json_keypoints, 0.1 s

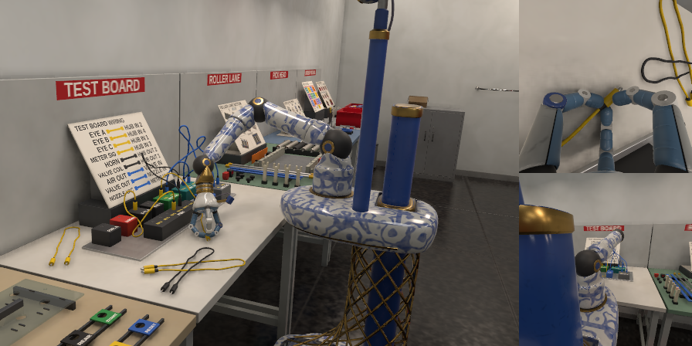R 414 275 5, -29 44 -85, 49 83 26, 14, tips 0 -12 132, 17 10 132, -10 8 132. Base. Camera -187 1570 597, 31 -92 -25, -94 -33 5
{"arm": {"points": [449.0, 222.4, 107.0, 406.0, 260.9, 0.4, 422.5, 288.8, 9.2], "thumb": [0.0, -11.7, 132.1], "index": [17.3, 9.5, 131.9], "middle": [-10.3, 7.7, 132.4]}, "base": [0.0, 0.0, 0.000]}

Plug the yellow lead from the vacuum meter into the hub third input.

{"arm": {"points": [449.0, 223.0, 110.4, 409.0, 267.6, 5.9, 418.8, 284.2, 11.2], "thumb": [0.0, -9.8, 131.1], "index": [12.1, 6.6, 129.9], "middle": [-7.6, 3.8, 129.7]}, "base": [0.0, -0.1, 0.000]}
